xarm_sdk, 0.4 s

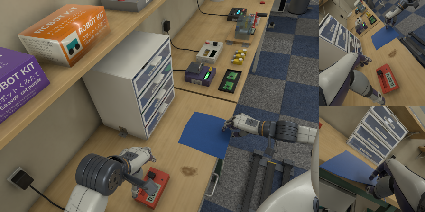R 476 -124 816, 48 33 -81, 66 46 59, 6, tips 15 31 124, 16 62 126, 6 44 74, -10 40 67, -21 39 60. L 363 273 993, 0 0 -100, -68 74 0, 96, tips 15 12 123, 21 -106 124, 4 -106 125, -13 -107 122, -28 -104 102. Base. Camera 42 299 1585, 67 -22 -71, -42 -90 -11
right.set_servo_cartesian([475.6, -124.4, 815.7, 144.1, 0.2, 124.7])
right.set_gripper_position(56)
right.move_thumb(15.3, 31.5, 124.3)
right.move_index(15.6, 61.6, 125.5)
right.move_middle(6.1, 43.9, 74.0)
right.move_ring(-9.8, 40.1, 66.5)
right.move_little(-20.9, 38.9, 59.6)
left.set_servo_cartesian([363.3, 273.4, 993.4, -180.0, 0.0, -137.3])
left.set_gripper_position(850)
left.move_thumb(15.0, 12.0, 123.1)
left.move_index(21.1, -105.7, 124.2)
left.move_middle(4.0, -106.2, 125.3)
left.move_ring(-12.5, -106.9, 121.5)
left.move_little(-28.1, -104.4, 102.2)
base.move(0.0, 0.0, 0.0)

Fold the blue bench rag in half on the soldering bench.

right.set_servo_cartesian([473.5, -125.8, 823.1, 144.1, 0.2, 124.7])
right.set_gripper_position(0)
right.move_thumb(15.4, 38.2, 124.3)
right.move_index(16.9, 54.4, 125.6)
right.move_middle(6.1, 44.2, 74.1)
right.move_ring(-9.8, 40.2, 66.9)
right.move_little(-20.6, 39.0, 59.6)
base.move(0.1, -0.1, 0.0)
